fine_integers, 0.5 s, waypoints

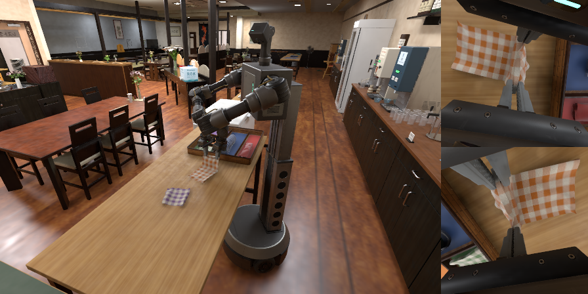R 388 -92 99, -1 1 -100, 69 72 0, 2. L 316 -28 104, 14 -13 -98, -68 -73 0, 11. Base. Camera 533 1261 841, -16 -88 -45, -98 18 0
38809,-9227,9901,-11607,-29032,-134,180,31584,-2773,10449,28423,-11256,2794,1075,0,0,0

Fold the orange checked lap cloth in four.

39269,-8793,9985,-11604,-29035,-141,366,32113,-2266,10624,28432,-11259,2795,614,-1,0,-1
